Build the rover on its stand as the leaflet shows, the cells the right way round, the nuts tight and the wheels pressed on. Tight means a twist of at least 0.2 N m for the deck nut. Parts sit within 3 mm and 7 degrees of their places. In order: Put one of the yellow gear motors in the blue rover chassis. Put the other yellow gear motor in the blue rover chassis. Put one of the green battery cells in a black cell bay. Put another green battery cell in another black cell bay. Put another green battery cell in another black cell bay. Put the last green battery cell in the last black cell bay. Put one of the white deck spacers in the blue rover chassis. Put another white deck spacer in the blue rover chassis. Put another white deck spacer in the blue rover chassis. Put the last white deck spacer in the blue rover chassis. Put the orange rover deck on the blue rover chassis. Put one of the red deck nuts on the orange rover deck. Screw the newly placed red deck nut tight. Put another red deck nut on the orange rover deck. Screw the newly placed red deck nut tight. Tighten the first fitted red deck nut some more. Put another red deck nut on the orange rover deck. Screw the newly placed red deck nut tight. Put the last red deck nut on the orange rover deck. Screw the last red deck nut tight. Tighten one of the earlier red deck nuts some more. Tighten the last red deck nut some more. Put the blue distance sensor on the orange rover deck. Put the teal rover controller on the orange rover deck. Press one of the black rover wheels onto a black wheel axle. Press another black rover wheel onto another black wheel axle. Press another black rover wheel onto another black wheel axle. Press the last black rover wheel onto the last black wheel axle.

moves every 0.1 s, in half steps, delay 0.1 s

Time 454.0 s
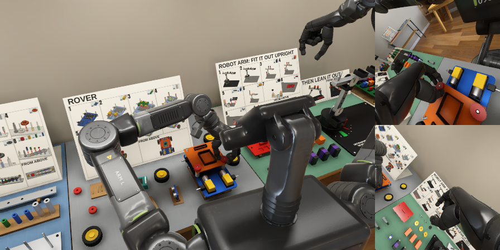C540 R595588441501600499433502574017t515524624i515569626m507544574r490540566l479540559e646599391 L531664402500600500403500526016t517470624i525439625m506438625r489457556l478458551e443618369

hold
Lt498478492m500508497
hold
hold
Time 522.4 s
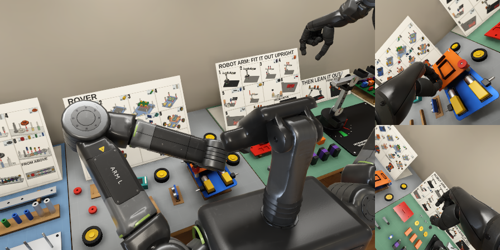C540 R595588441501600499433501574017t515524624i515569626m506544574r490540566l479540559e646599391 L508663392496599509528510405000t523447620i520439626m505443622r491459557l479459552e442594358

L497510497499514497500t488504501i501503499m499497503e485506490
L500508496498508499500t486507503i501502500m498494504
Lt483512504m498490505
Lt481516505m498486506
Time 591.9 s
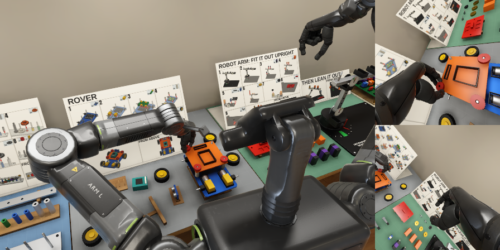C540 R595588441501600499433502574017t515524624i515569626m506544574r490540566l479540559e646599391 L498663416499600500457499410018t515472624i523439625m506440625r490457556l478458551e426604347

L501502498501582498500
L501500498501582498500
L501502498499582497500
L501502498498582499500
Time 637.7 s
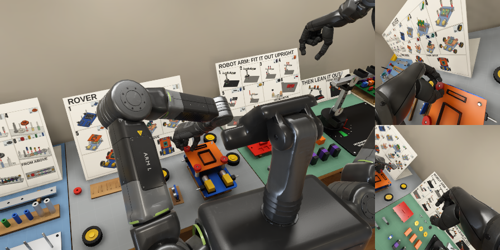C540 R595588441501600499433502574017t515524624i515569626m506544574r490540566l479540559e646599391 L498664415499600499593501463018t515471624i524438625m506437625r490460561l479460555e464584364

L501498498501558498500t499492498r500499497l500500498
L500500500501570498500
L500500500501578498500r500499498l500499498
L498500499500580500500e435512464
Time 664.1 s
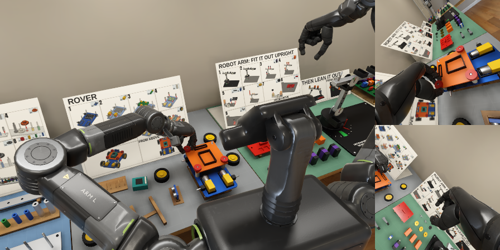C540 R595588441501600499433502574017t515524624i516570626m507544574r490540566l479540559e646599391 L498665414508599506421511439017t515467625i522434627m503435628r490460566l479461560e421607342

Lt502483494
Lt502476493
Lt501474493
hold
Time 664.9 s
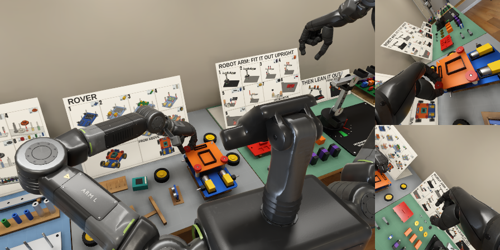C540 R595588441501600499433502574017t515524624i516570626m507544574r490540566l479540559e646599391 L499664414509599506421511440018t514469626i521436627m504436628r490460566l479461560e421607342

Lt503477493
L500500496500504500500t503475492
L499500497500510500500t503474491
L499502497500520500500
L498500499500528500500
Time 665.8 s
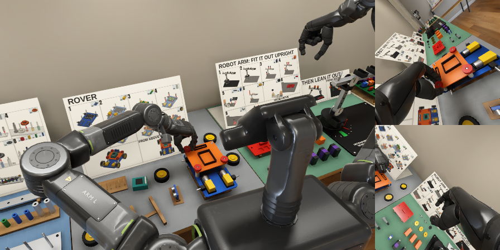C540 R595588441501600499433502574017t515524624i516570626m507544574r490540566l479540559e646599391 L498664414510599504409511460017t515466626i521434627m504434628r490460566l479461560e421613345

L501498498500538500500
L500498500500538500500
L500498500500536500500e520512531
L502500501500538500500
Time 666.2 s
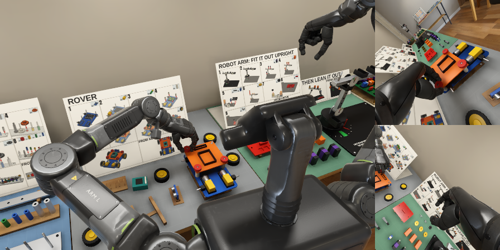C540 R595588441501600499433502574017t515524624i516570626m507544574r490540566l479540559e646599391 L498664414511599502402511484017t515466626i521434627m504434628r490460566l479461560e423618350

L502500501500538500500
L501500498500538500500
L501498498499534502500
L501498498499528502500
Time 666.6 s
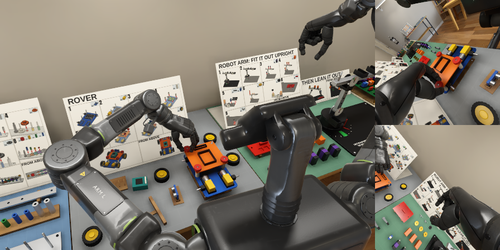C540 R595588441501600499433502574017t515524624i516570626m507544574r490540566l478540559e646599391 L498664414511599499401511508016t517466626i521434627m504435628r490460566l478461560e427621355

L501498498500518500500t497495498
Lt495492497
Lt493488495
L499498497t492483493
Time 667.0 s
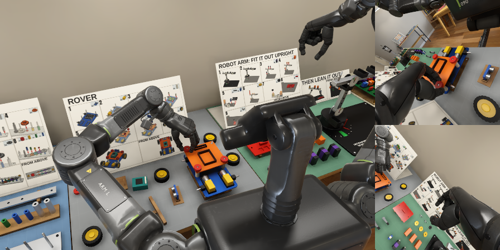C540 R595588441501600499433502574017t515524624i516570626m507544574r490540566l478540559e646599391 L498664414511599498403511521017t517468626i521435627m504437628r490460566l478461560e430622359

Lt493480492
Lt495475491
hold
hold
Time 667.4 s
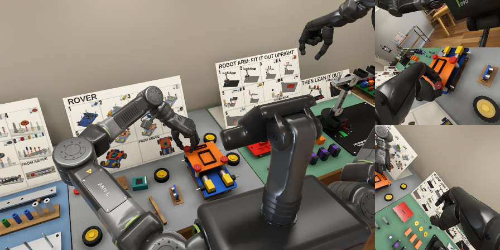C540 R595588441501600499433502574017t515524624i516570626m507544574r490540566l478540559e646599391 L498664414511599498403511521017t510467625i521436627m504435628r490460566l478461560e430622359

hold
L501500498500508500500e509494510
L501500498500516500500
L502500501499526502500
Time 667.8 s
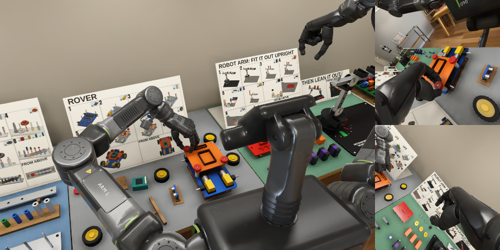C540 R595588441501600499433502574017t515524624i516570626m507544574r490540566l478540559e646599391 L498664414511599498403511521016t509466625i521435627m504434628r490460566l478461560e430622359

L502500501499534502500
L502500501500538500500
L503500499500538500500
L503500499500532500500
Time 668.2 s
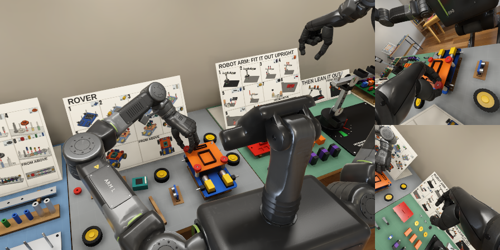C540 R595588441501600499433502574017t515524624i516570626m507544574r490540566l478540559e646599391 L498664414510599495410511541016t509466625i521435627m504434628r490460566l478461560e435622364

L503500499499524502500
L503502499500514500500
hold
hold
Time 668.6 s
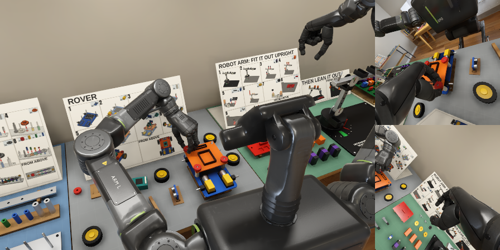C540 R595588441501600499433502574017t515524624i516570626m507544574r490540566l478540559e646599391 L498664414509599493418511555017t509466625i521435627m504434628r490460566l478461560e439623367

hold
hold
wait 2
L503502497499508502500e512494507
L503502499499516502500
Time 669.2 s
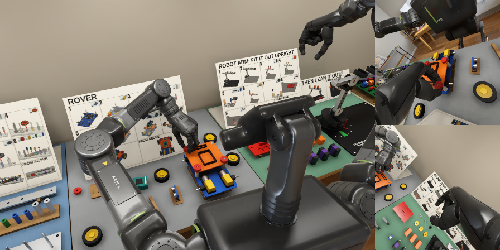C540 R595588441501600499433502574017t515524624i516570626m507544574r490540566l478540559e646599391 L498664414510599494418512556016t509466625i521435627m504434628r490460566l478461560e439623367

L503502499500528500500
L503502499500534500500
L503502499500538500500t506495500
L503502499500538500500t511492499
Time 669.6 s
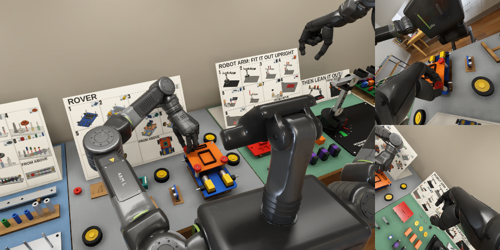C540 R595588441501600499433502574017t515524624i516570626m507544574r490540566l478540559e646599391 L498664415508599492429512570017t509466625i521435627m504434628r490460566l478461560e444623370

L503502499500532500500t514487497
L499502497501524503500t513480494
L497502497499514502500t510475492m500504498
Lt505473491m500503499
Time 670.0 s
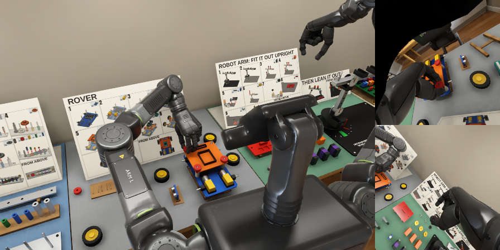C540 R595588441501600499433502574017t515524624i516570626m507544574r490540566l478540559e646599391 L498664415506599491444511582017t520468626i521435627m505437628r490460566l478461560e450623374

Lt499472490i499511497
hold
hold
Lt492495498
Lt489492496
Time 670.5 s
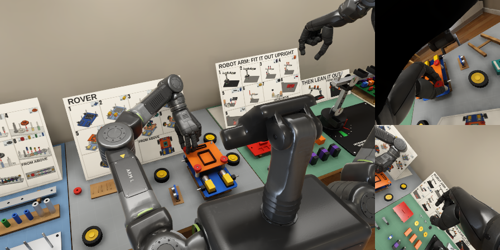C540 R595588441501600499433502574017t515524624i516570626m507544574r490540566l478540559e646599391 L498664415506599490445512583016t520465626i520433627m504436628r490460566l478461560e451623375

Lt486489494
Lt485484492
Lt487479491
Lt500475491
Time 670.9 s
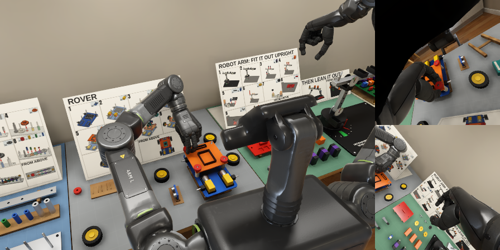C540 R595588441501600499433501574017t515524624i516570626m507544574r490540566l478540559e646599391 L498665414506599490445512583014t503465623i520435627m504437627r490460566l478461560e451623375

L496502499t511516502i502493499m500499500
Lt514523504i502493500e500494500
Lt516527505i502493499m499497501
Lt517528501i500499499m499498501
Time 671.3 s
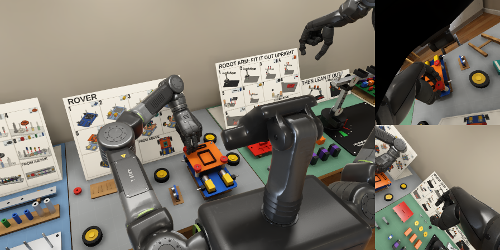C540 R595588441501600499433502574017t515524624i516570626m507544574r490540566l478540559e646599391 L498665415506599490446512583026t509474623i522431626m504437627r490460566l478461560e451623375

Lt506515500i499503499
Lt499504500i499504500m500499502
Lt494494500m501499502
Lt495494500m502499502
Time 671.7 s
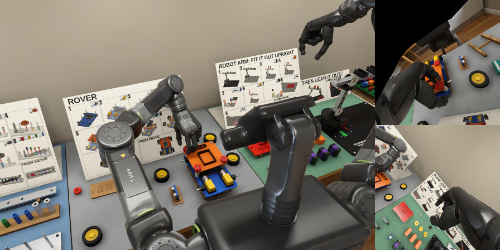C540 R595588441501600499433501574017t515524624i516570626m507544574r490540566l478540559e646599391 L498665414506599490445512583041t516491624i521433625m503437627r490460566l478461560e451622375

Lm503499502
Lt499498500m502498501
hold
Lm500497499
Lm498497499
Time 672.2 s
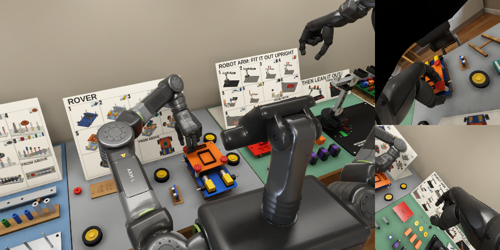C540 R595588441501600499433502574017t515524624i516570626m507544574r490540566l478540559e646599391 L498664415507599490445512583035t513485624i521433625m505437628r490460566l478461560e451622375

Lm497497498
L498500495502500501500i499501500m496498499
L500500494i499502500m497500501
L503498493m500501502
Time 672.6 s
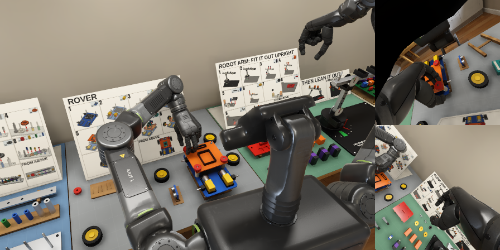C540 R595588441501600499433502574017t515524624i516570626m507544574r490540566l478540559e646599391 L498665414506599490445511583036t513485624i521434626m502435626r490460566l478461560e450623374

L503498493i501500500m502501502
L503498493i501499500m503500500
L500500496500498500500t501499500m503499499
L499500497500492500500
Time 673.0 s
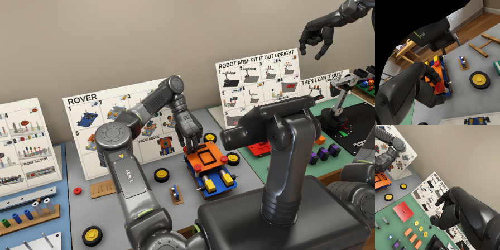C540 R595588441501600499433502574017t515524624i516570626m507544574r490540566l479540559e646599391 L499665413506599491445511583035t513485624i521434626m504436627r490460566l479461560e450622374

L499498497500484500500t501498500m500499499
L500498496500472500500
L498498495500464500500t501499500m499499499
L498498495500460500500t501499500e464496476
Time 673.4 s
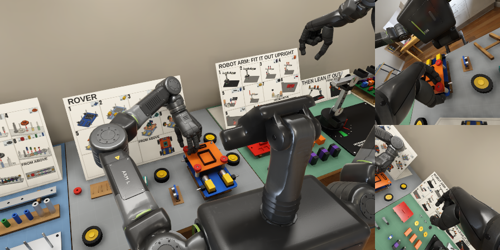C540 R595588441501600499433502574017t515524624i515569626m507544574r490540566l479540559e646599391 L499665413507599491435511575034t514484624i521434626m504435626r490460566l479461560e447623373

L500496496500460500500
L501496496500466500500
L501498496501476498500
L499498497501486498500
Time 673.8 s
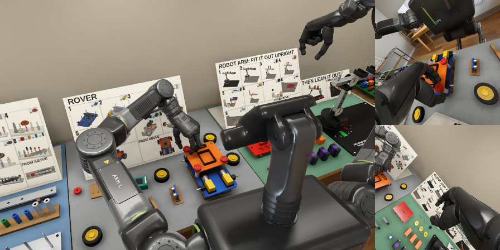C540 R595588441501600499433502574017t515524624i515569626m506544574r490540566l479540559e646599391 L499665413509599493418511557034t515483624i521434626m504434625r490460566l479461560e440622368

hold
L499498497
hold
hold
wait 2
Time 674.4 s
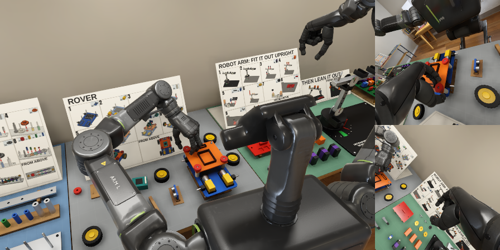C540 R595588441501600499433502574017t515524624i515569626m507544574r490540566l479540559e646599391 L499665413510599494416512553034t515483624i521434626m504434625r490460566l479461560e438622366

Lt500484500i500507500m500507501
Lt500484501
Lt500484500i500507500m500508500
Lt500483499i500506500m500505499
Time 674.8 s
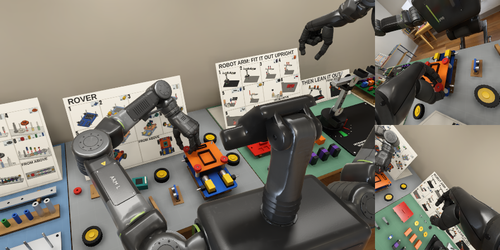C540 R595588441501600499433502574017t515524624i516570626m507544574r490540566l478540559e646599391 L499664413509599494416511553021t514475626i521440626m504439627r490460566l478461560e438622366

Lt500478496i499507499m500509497
Lt500475494i499507499m500511496
Lt500471492i499510497
Lt499471491m501511496
Lt499470491
Lt499470491i499509498
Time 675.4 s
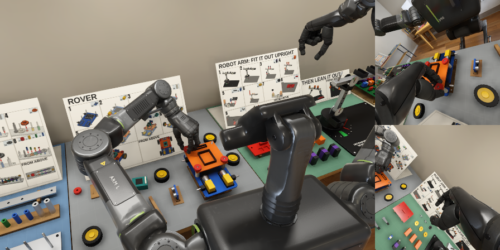C540 R595588441501600499433502574017t515524624i516570626m507544574r490540566l478540559e646599391 L499664413509599494416511553016t514472627i521442627m503439627r490460566l478461560e438622366

hold
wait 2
L503504499
L500504500
L499502502500502500500
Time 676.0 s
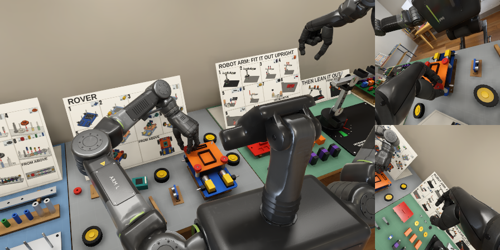C540 R595588441501600499433502574017t515524624i516570626m507544574r490540566l478540559e646599391 L498664413509599494416511553016t514471627i521441627m503439628r490460566l478461560e438622366

L497502503
L496502505
hold
L497504503500504500500t502488496
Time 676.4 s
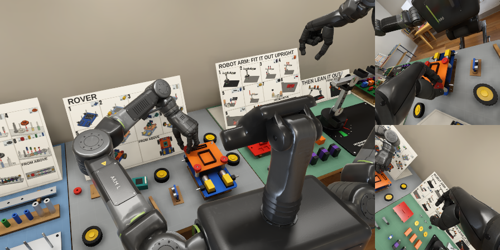C540 R595588441501600499433502574017t515524624i516570626m507544574r490540566l478540559e646599391 L498664414509599494416511554016t514469626i521439628m503437629r490460566l478461560e439622367

L499504502500510500500t502487495
L499504504500518500500
L497504503502522501500t502481493
L497504503502524501500t501474490
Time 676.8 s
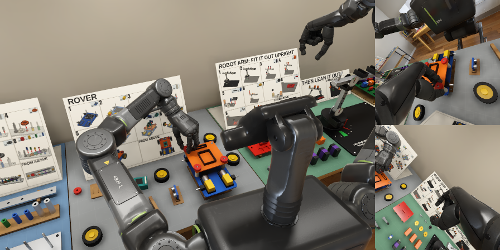C540 R595588441501600499433502574017t515524624i516570626m507544574r490540566l478540559e646599391 L498664414509599493420512559016t516470626i521440628m503438628r490460566l478461560e441623368

L497502503502524501500t499468488i499512497e526496516
L497502501500520500500
L496500500500516500500t496492499
Lt492489498
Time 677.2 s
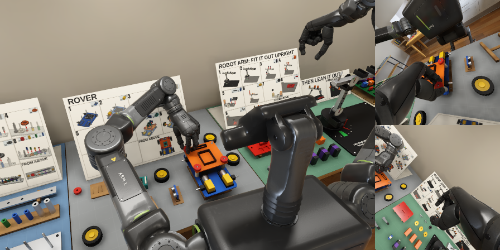C540 R595588441501600499433502574017t515524624i516570626m507544574r490540566l478540559e646599391 L498664415508599492430511570014t519466625i522437629m503437628r490460566l478461560e445623371

Lt489484496
L496502499t487478493
Lt487471489
Lt489471488
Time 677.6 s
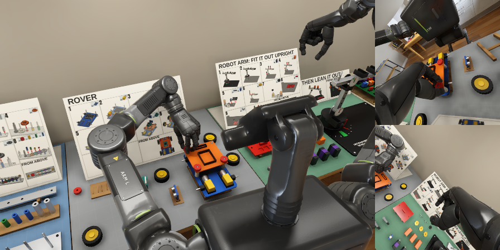C540 R595588441501600499433501574017t515524624i516570626m507544574r490540566l478540559e646599391 L498664414508599491433512573016t514469627i522438628m503438628r490460566l478461560e446623372

hold
hold
Lt521511505
Lt517521508
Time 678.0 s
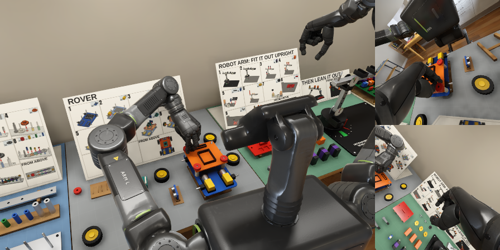C540 R595588441501600499433501574017t515524624i515569626m507544574r490540566l479540559e646599391 L498664414508599491433512573000t500445616i522442628m504441627r490460566l479461560e446623372

Lt518526509i499508498
Lt520528507i499507498
L494508500499500502500t521528506
Lt522526506i500503499
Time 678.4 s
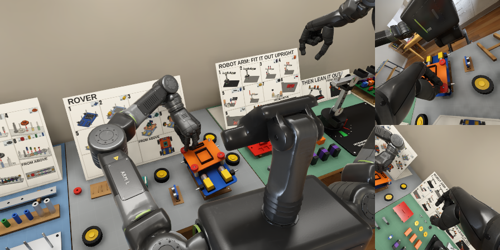C540 R595588441501600499433502574017t515524624i516570626m507544574r490540566l478540559e646599391 L498663414508599492433512574000t509457621i521449626m504444626r490460566l478461560e446622372

Lt520516502i500502499
Lt495491500
Lt486483499
Lt485482498
